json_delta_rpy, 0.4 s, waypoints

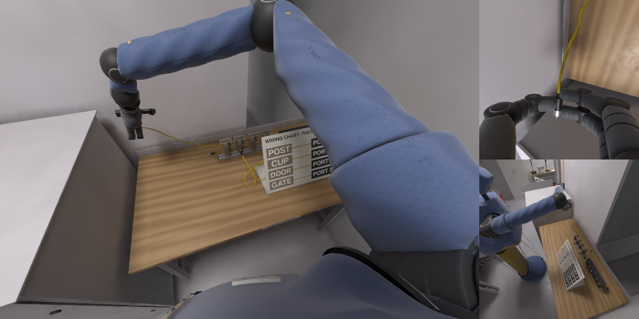R 859 276 291, 48 30 -83, -87 0 -50, 5, tips 0 -15 158, 15 11 160, -15 14 159. Base. Head -15 48. Camera 135 -23 775, 64 -17 -75, -26 -97 0

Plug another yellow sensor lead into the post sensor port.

{"arm": {"position": {"x": -25.0, "y": 52.0, "z": 96.2}, "rotation": {"roll": 6.4, "pitch": -1.0, "yaw": -2.3}, "grip": 0.00, "thumb": {"thumb_x": 0.0, "thumb_y": 7.4, "thumb_z": -4.6}, "index": {"index_x": 0.0, "index_y": -6.2, "index_z": -3.8}, "middle": {"middle_x": 0.0, "middle_y": -5.9, "middle_z": -2.7}}, "base": {"forward": 0.0, "left": -0.1, "turn_left": 0.0}}
